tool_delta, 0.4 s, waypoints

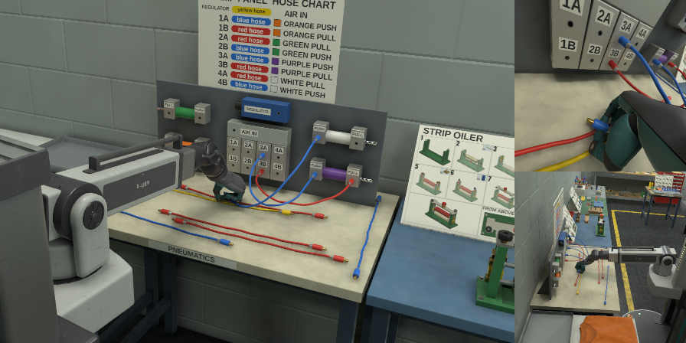R -63 720 1505, -15 96 24, 92 5 38, 0, tips 18 36 103, 19 57 103, 6 34 82, -8 30 74, -17 31 65. Base. Camera 719, 2 38 93, 100 -4 0

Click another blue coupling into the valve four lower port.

R501499498t504527482i506477480m500498493r500498494l501500494 B500500500
